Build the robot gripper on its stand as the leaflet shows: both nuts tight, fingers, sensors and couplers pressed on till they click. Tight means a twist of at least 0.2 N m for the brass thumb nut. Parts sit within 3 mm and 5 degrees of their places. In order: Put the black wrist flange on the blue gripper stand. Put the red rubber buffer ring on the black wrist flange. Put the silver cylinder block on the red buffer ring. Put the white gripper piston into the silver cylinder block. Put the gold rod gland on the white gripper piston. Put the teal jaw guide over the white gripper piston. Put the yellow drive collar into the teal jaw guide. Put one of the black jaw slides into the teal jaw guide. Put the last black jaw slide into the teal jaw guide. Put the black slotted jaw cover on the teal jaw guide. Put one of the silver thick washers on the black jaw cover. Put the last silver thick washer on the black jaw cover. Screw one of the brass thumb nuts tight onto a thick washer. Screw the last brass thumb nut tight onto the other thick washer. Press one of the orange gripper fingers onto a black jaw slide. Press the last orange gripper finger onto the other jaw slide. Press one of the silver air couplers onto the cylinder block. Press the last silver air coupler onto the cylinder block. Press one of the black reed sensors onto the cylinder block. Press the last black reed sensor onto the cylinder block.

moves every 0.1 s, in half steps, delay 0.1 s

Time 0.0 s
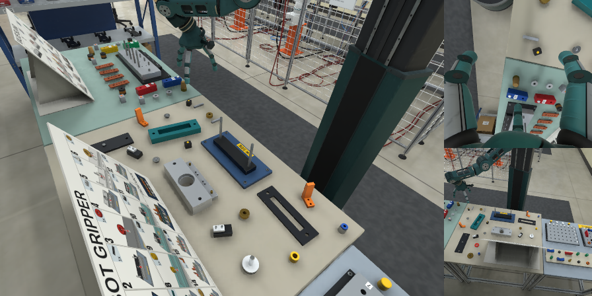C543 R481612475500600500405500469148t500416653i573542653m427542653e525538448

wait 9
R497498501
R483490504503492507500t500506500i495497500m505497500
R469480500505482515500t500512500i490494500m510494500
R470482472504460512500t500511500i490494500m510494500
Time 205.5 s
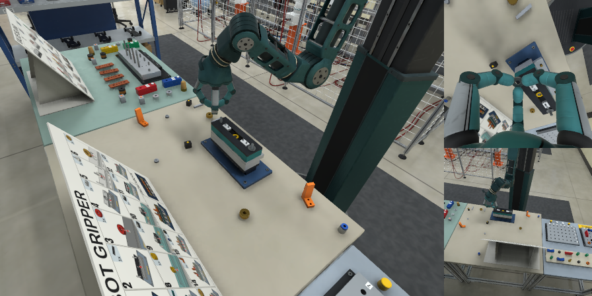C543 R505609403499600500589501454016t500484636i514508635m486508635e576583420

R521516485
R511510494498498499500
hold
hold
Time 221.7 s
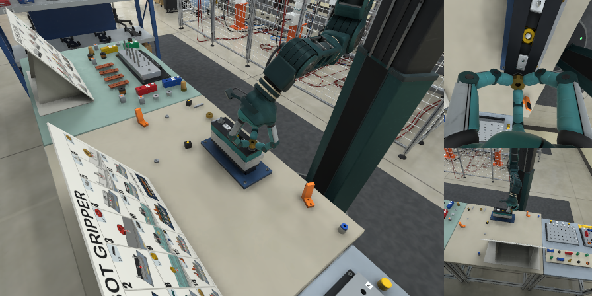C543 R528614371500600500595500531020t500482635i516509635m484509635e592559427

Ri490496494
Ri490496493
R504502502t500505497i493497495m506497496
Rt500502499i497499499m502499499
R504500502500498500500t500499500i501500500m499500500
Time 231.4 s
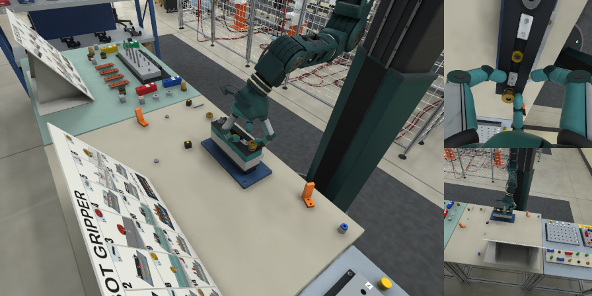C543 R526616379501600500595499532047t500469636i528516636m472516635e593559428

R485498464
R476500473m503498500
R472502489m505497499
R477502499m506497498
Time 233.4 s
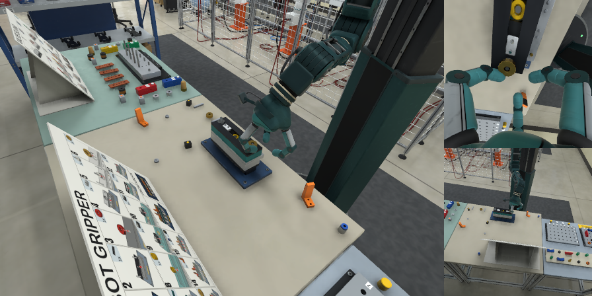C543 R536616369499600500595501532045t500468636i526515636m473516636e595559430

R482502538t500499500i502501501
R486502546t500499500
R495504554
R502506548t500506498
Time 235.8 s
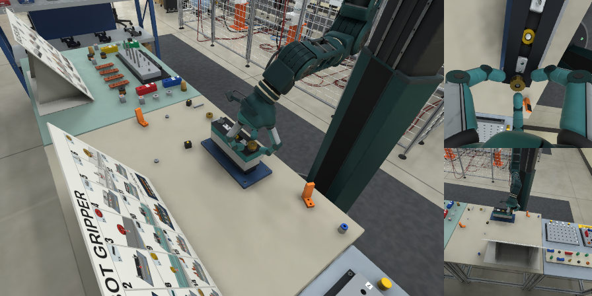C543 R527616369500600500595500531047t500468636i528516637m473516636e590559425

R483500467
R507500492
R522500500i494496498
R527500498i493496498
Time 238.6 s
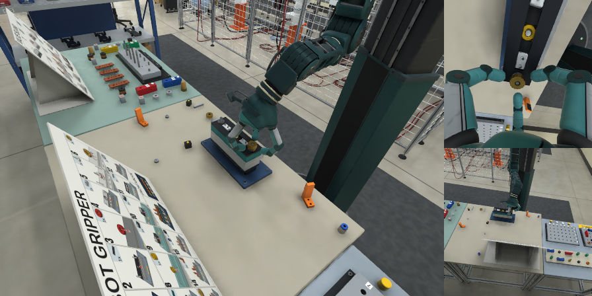C543 R529616370500600500595500532047t500468636i528516636m473516636e592559427

R497498507498450499500
R499496508498462499500t500501500i499500500m500500501
R498498510t500503499i497498499m503498499
Rt500499500i499500500m501500500
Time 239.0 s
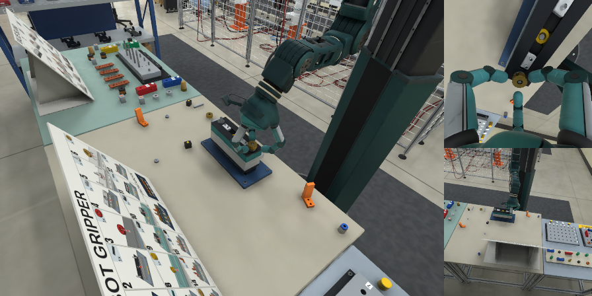C543 R529615370500600500584500554039t500472636i524514636m476514636e593559428

Rt500502499i496498498m504498498
Rt500500501i500500501m500500501
hold
R496502509
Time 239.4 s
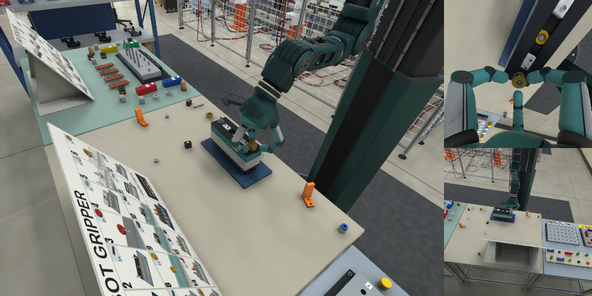C543 R529616370500600500584500554036t500473637i523513636m477513636e593559428

R495502513
R495502511
R497502507
hold
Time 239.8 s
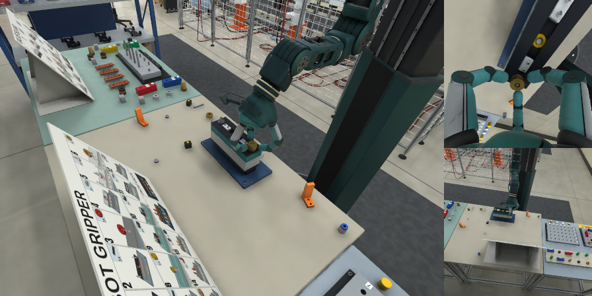C543 R528616372500600500584500554037t500473637i523513637m477513637e593559428

hold
hold
R503500503500498500500t500505500i495497500m505497500
hold
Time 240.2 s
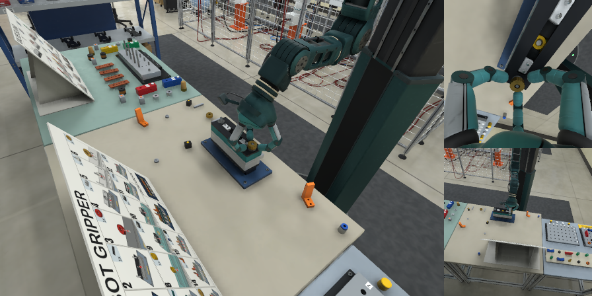C543 R528616372500600500584500555035t500474637i522513637m478513637e593559428

Rt500505500
Rt500503500i495497500m505497500
Rt500503500i495497500m500500499
Rt500503499m500500499
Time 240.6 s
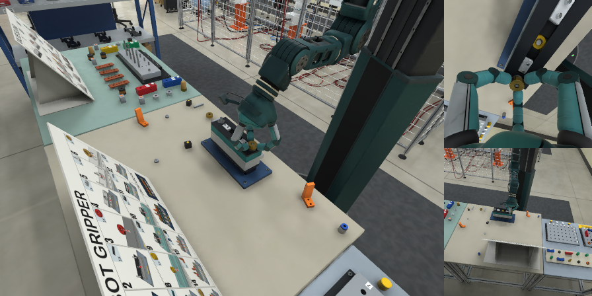C543 R528616372500600500584500555024t500479637i516509637m481511637e593559428

R501502503t500499499i495497499
R501502503500504500500t500502498i496498497m505497497
R501500503500522500500t500507496i490494493m512493493
R502500501500540500500t500508495i490494492m512493492
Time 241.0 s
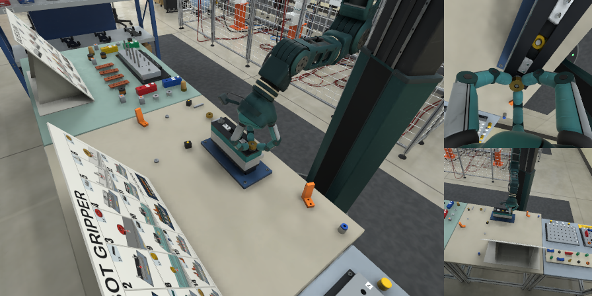C543 R528616372500600500587500549021t500480636i513508636m482511636e593559428

R500500500499546502500t500509495i489494491m514492491
R500500500499548502500t500510494i487493490m515491490
R500500500500550500500t500511493i485492488m517490488
R500500500500550500500t500512492i484491486m519489486
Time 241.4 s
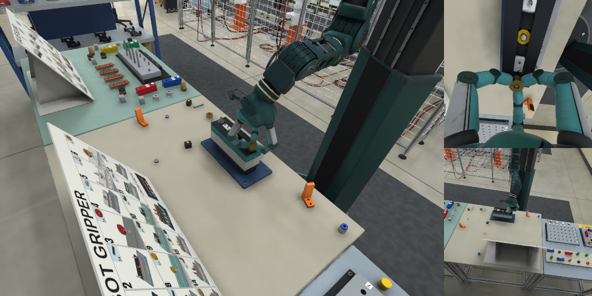C543 R528616372500600500599500515020t500481636i513508636m482511636e591559426

R498500499500548500500t500513491i483490485m520488485
R497500501500550500500
R497500501500550500500
R497500501500550500500
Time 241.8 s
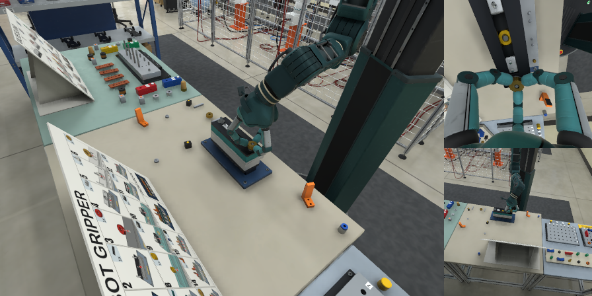C543 R529616372500600500598500479020t500481636i513508636m482511636e589558422

R496500500500550500500
R496500500500550500500
R495500502500550500500
R495500502500552500500
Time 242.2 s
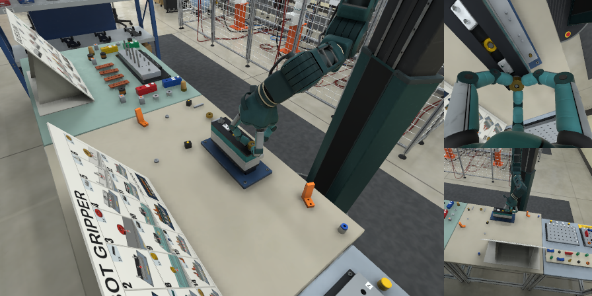C543 R529616372499600500584501446020t500481636i514508636m482510636e585558418

R494500504500552500500
R494500504499550497500
R493500506499552497500
R493500506498548499500
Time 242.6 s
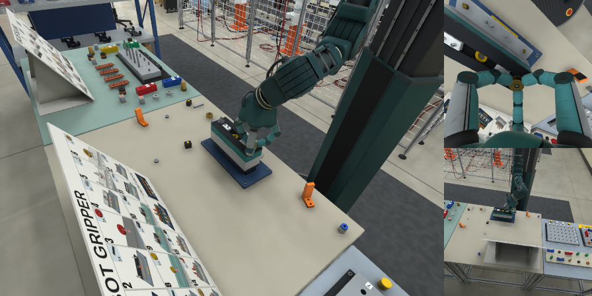C543 R529616371500600500559500419020t500481636i514508636m483510636e580556413

R493500506500532500500
hold
hold
R500500504500500500500
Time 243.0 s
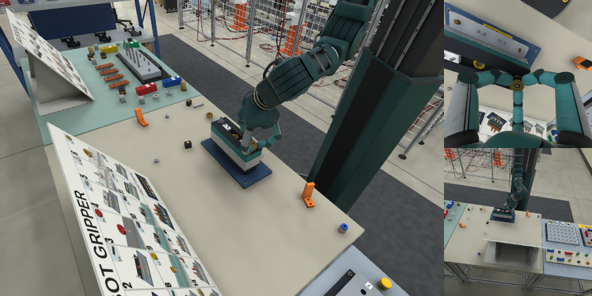C543 R529616371500600500548501412020t500481635i514508636m483510636e579556411

hold
hold
hold
R503500503500500500500
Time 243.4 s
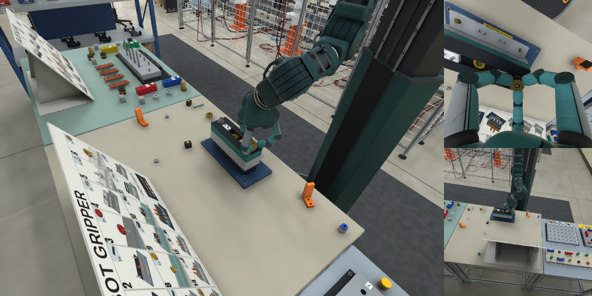C543 R529616371500600500549501413020t500481635i514508636m483510636e579556411

hold
hold
hold
R500500504t500512493i482490485m518489486
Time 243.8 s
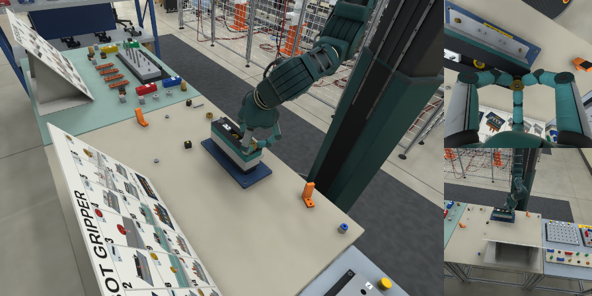C543 R529616371500600500550500413020t500481635i514508636m483510636e579556411

R498500506500504500500t500506497i491495494m509494494
R495500507500506500500t500499500i499500500m501500500
R495500507500506500500i501500500m499500500
R496500505500506500500t500498500i501501500m499501500
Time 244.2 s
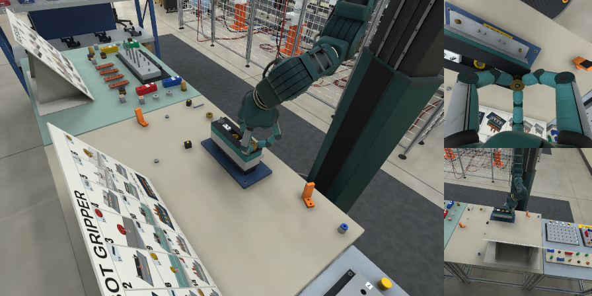C543 R529616371500600501548501412022t500480636i515509637m482511637e579556411

Rt500498500i501501500m498501500
Rt500497499i502501499m497501499
R498494504t500493500i509505499m493504499
R501486503i510506499m495503500
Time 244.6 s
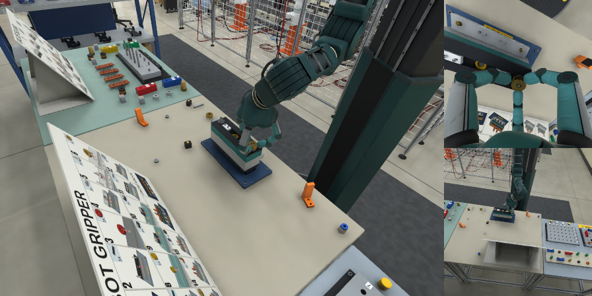C543 R528615372500600500546500411030t500476635i519511636m478512636e579555411

R501476503i508504500
R498468504499498502500i502501500
R489460506497496503500
R481456516496494505500
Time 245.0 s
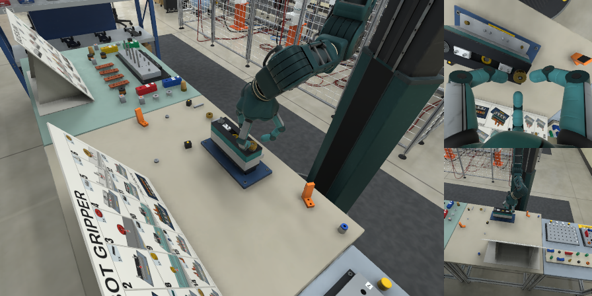C543 R527608372499600499548500412040t500472636i526515636m475514636e579556411

R476468544
R473484577501500498500
R470494600502502494500
R465500607
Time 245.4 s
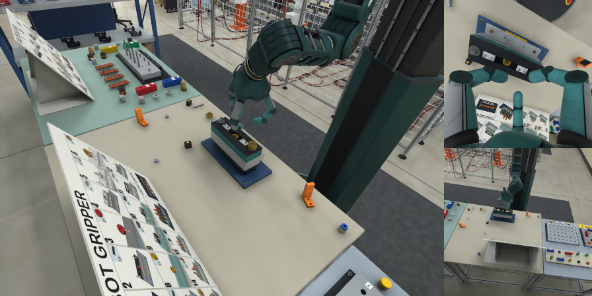C543 R521603386499600499549500413040t500472636i525514636m475514636e579557417

R458504608503500499500
R454502609503498499500
R453504606502496501500
R454510602500494500500
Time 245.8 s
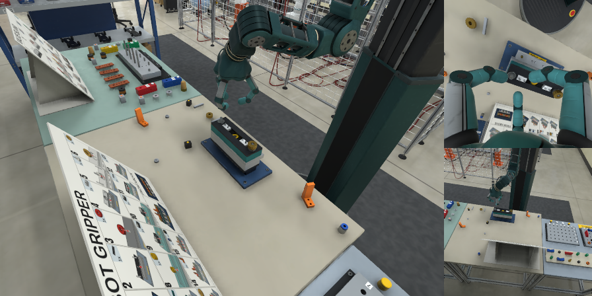C543 R511603409500600499550499413040t500472636i525514636m475514636e580557423

R456524597500490500500
R459540591501484503500
R468562580501478503500
R476578566501476503500
